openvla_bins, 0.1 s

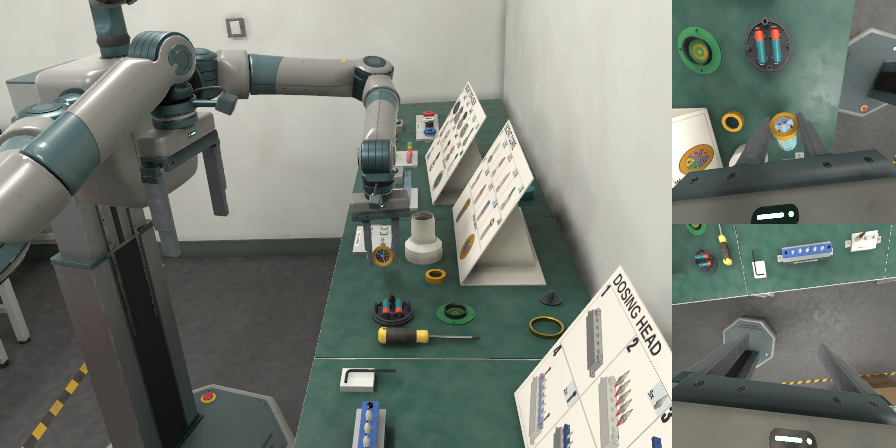R -215 5 958, 8 89 44, -37 44 -82, 128. L 109 81 1438, 9 87 49, -100 8 4, 46. Base. Camera 780, -9 -90 -44

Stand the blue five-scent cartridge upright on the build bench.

128 128 128 128 128 128 255 125 126 130 108 129 129 73 128 128 128
